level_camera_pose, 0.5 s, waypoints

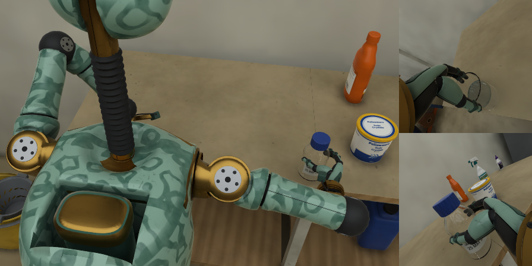R 333 795 731, -44 17 88, 89 0 45, 61, tips 13 4 105, 17 77 105, 3 78 105. L -206 808 818, 0 100 0, 47 0 -88, 62, tips 12 -3 106, 21 -77 106, 5 -77 105. Camera 892, 1 70 72, 100 -2 0
R583699433456517588589500545061t500500500i500500500m500500500 L449702455500600500547500412062t500500500i500500500m500500500

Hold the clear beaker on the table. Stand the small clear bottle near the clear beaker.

R565689438446518582583500555047t505552482i500466494m501480497 L448702454500600500484500401047t504452490i498528497m500525494
